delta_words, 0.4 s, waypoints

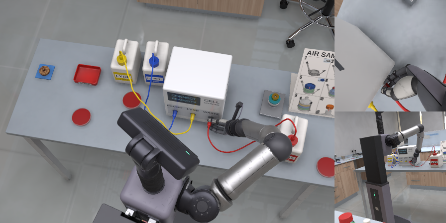R 90 1619 698, -86 28 43, 32 95 1, 7, tips 13 29 105, 18 48 105, 3 48 105, -10 45 102. Base. Camera 2538, -5 91 42, 100 6 0

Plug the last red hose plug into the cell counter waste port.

R left 6 up 1 near 28 close 7t501521492i499489496m501493497r500498499
